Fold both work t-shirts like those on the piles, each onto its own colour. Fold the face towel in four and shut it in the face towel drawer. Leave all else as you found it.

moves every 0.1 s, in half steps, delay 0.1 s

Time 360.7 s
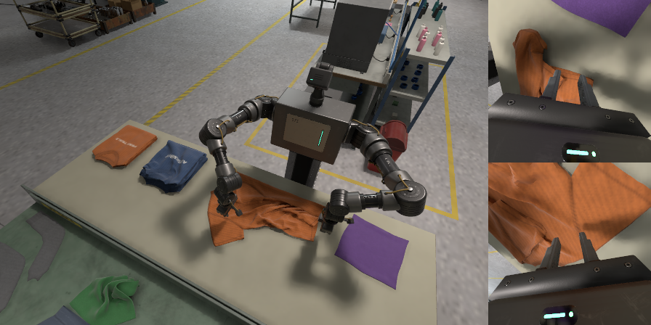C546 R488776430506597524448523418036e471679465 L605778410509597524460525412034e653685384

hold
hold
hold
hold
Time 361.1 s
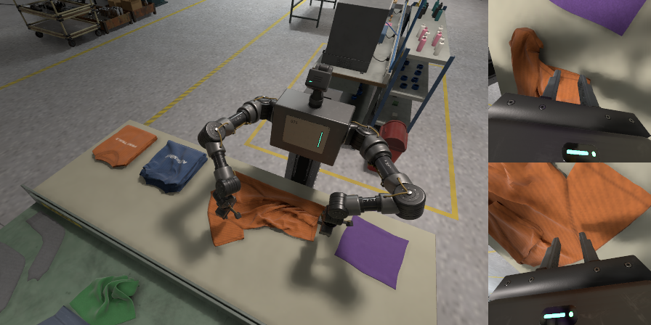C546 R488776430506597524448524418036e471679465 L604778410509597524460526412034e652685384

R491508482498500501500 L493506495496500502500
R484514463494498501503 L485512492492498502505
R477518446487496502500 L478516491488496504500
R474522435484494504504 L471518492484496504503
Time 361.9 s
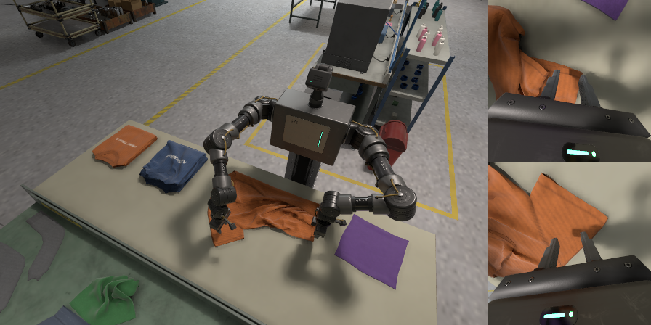C546 R478784408502600509451509413041e478687458 L595785406503600508464509407037e645689384

R472520436484496504500e530540480 L477516494485496505500
R479516455488496504500e525534487 L483512493488498504500
R490510476492498502500e510522493
R495506491
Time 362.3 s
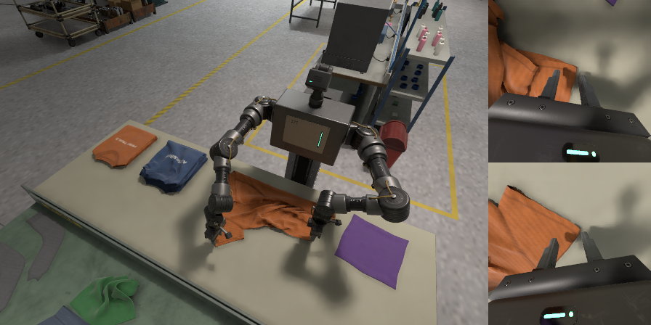C546 R474788399500600501454501411044e484695455 L592788405500600500465500406037e641691384

hold
L501502502
hold
R502504504 L500504504
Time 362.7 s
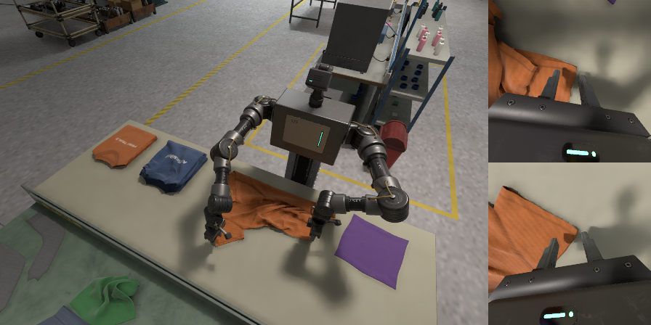C546 R474788398500600500453500411044e483694455 L592788404500600500465500406037e641691384

R507510510 L499510512
R510518515 L499516516
R508520516 L497518515
R506524512 L498522510
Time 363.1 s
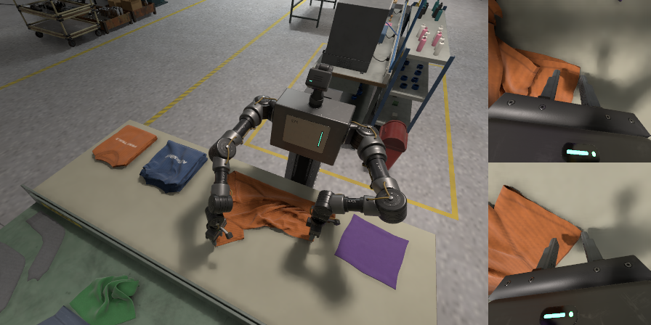C546 R475791401500600500454500411044e481695457 L591791407500600500465500406037e640693384

R504526507 L498526505
R502526504 L499528503
R501526502 L499528503
R501520502 L501522502
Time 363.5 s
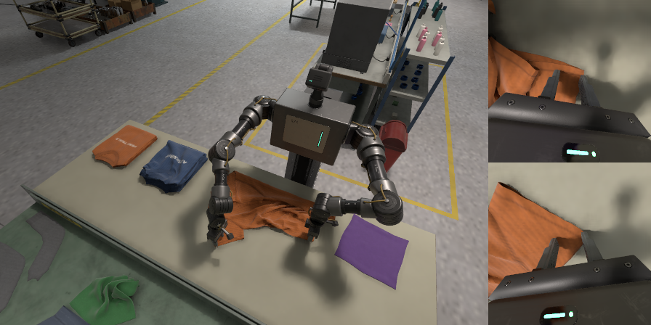C546 R476796402500600500453500411044e481699457 L591797408500600500465500406037e639698384

hold
R500508500
L499508498
hold
R500508500502500499491 L500508500500500500495
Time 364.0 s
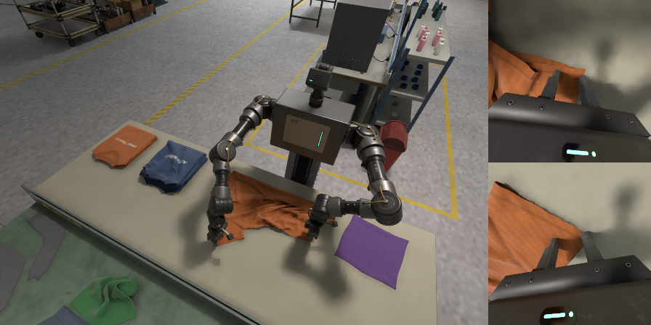C546 R476796402500600500453500412044e481699457 L591797408500600500465500406037e639698384

R501508502
R502508504500500500490 L501506502500500500490
R503508505500500500491 L501506502
R501508506502500499490 L501508502500500500496
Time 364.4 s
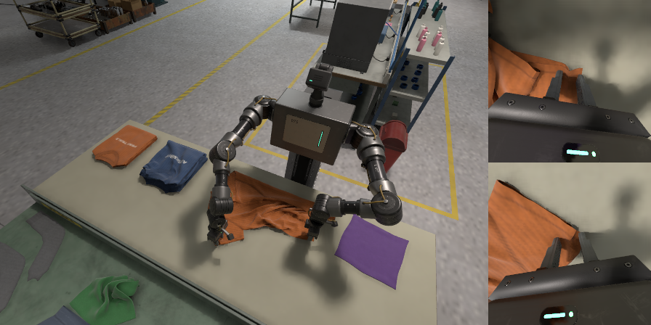C546 R476796402500600499453499412030e480699458 L591797408500600500465500406027e639698384

R502508508502500499497 L502508504
R502508508502500499496 L503506505500500500494
R504508507 L503506505
R504508507501500502490 L501508506500500500496
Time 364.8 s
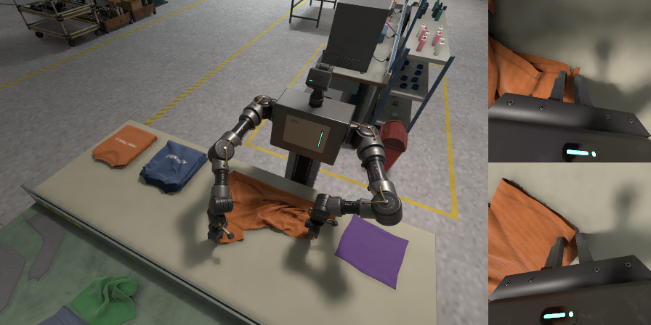C546 R477796403501600500453500412026e479699458 L592797409500600500465500406017e639698384

R504508507 L501506506
R504508507502500499494 L501506506500500500496
R504508507 L503508505
R504508507502500499497 L503508505502500499497
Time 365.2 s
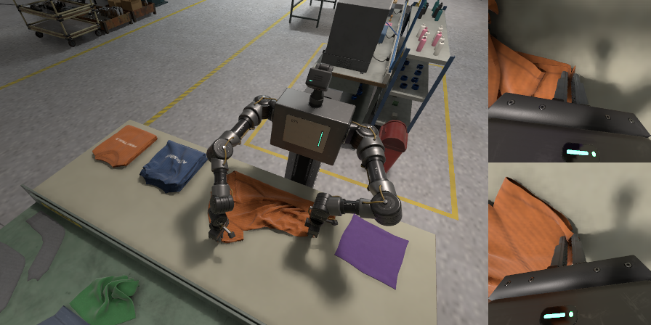C546 R477796404500600500453500412010e478698459 L592797410500600499465499406009e638698384

R504508507 L503508505
R504508507502500499495 L502508504
R504508507 L503508505
R505508506 L504508507
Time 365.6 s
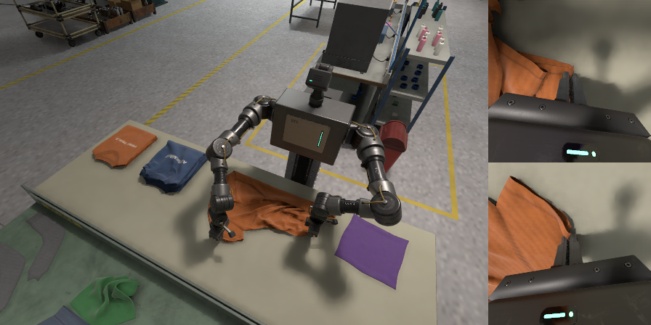C546 R478796405500600500453500412003e477698460 L592797411500600500465500406004e638699384

hold
R502508504
hold
hold
R501504502 L502500495502500499500
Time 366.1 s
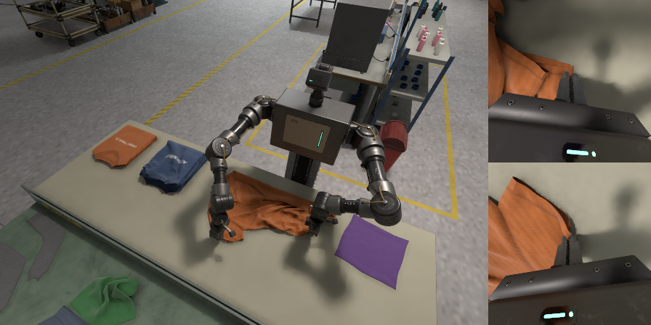C546 R478796406500600500453500412003e477698460 L592797412500600500465500406004e638699384

R501500502 L501492488504500498500
R500494500 L501482475507498496500
R497488499 L498474465509500495500e510466497
R496486497 L500474460509500495500
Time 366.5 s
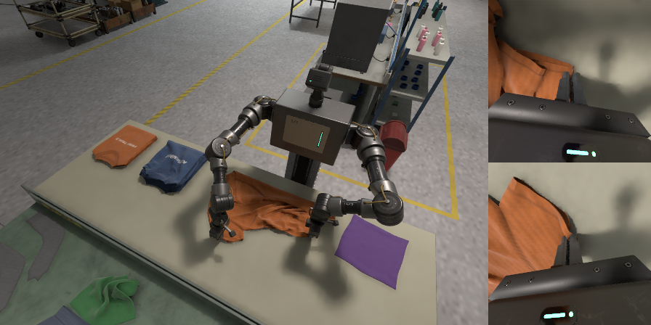C546 R478795406501600501453501412003e477697460 L592793406503600505465505406004e640695384

R495486498 L501480457510502497500
R495490498 L502486456511502499500
R495492498 L503490453509504500500
R492494497 L504492451509504500500
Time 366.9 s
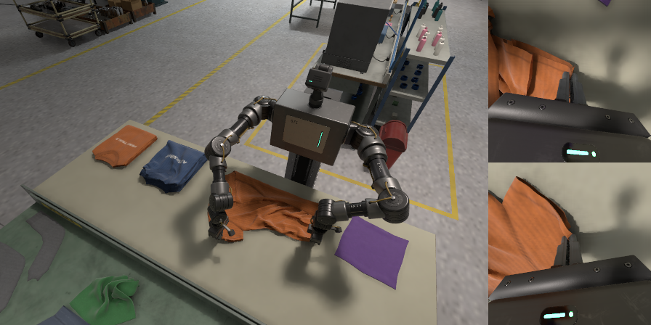C546 R477793405501600501453501412003e476695460 L593790398504599511464512407004e643692384

R492494497 L503492449507504501500
R493494499 L501494450508504503500
R495494498 L501498453507504501500
R494494496 L498500452509504500500
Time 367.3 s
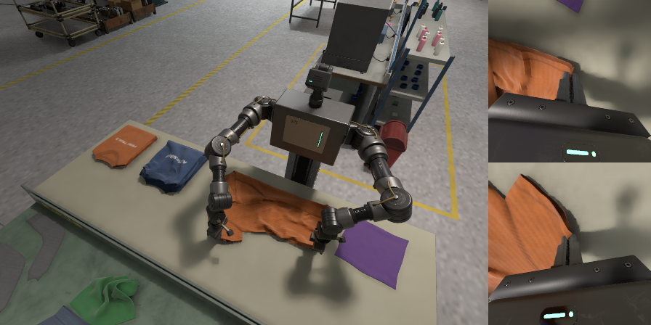C546 R476792405501600500453501412003e476695460 L593789388503599517461517409004e644691383

R493496495 L496500453
R491496496 L493500452506502499500
R491496496 L491500451506502499500
R491496496 L491500451506504499500
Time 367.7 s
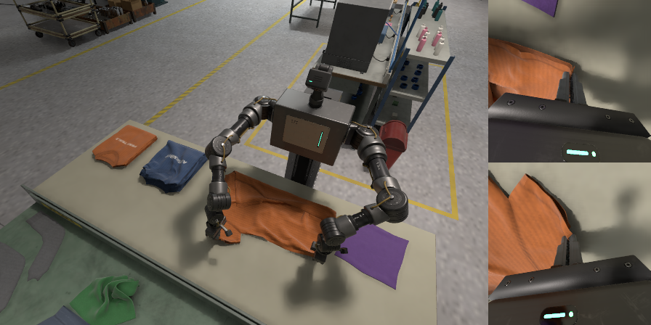C546 R474791404501600501453501412003e477695459 L592789378504598522460522411004e639691384

R491496496 L490502454
R491496496 L492502462502502499500
R494498496 L495500473502502499500
L497500486
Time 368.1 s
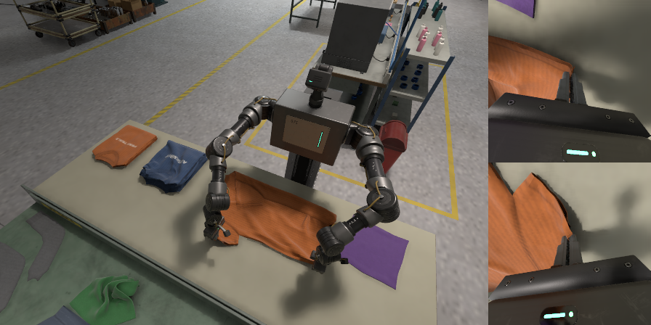C546 R472790403501600501453501412003e478695459 L590789370505597524458524413004e632692385

L499500494500500500500
hold
hold
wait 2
R503486505496500502500 L501498502498500501500
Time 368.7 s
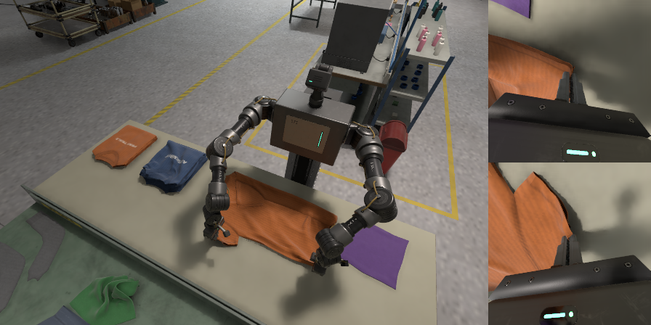C546 R472790403501600501453501412003e478695459 L590789370505597524458524412004e631692385

R505472511495500503500 L501496502496500502500
R509456518493500504500 L504494503493500504500
R511448526493500504500 L505494504491500505500
R515442530491500505500 L505494506489500505500
